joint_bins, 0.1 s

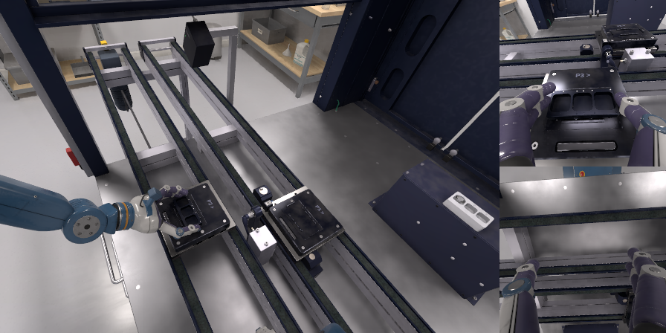R joints 141 -12 51 9 -88 -82, 632 -112 268, 0 0 -100, 1 100 0, 126, tips 0 -75 146, 12 74 147, -12 74 147. L joints 161 21 123 11 24 53, 640 290 189, 86 1 -51, -5 -99 -10, 90, tips 0 56 145, 12 -47 147, -12 -55 146. Torso joints 576. Camera 549 -55 759, 42 52 -74, 85 -52 11

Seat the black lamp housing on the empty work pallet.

128 128 128 128 128 128 255 128 128 128 128 128 128 128 128 128 127 128 128 127 129 128 151 128 128 128 128 128 128 128 128 128 128
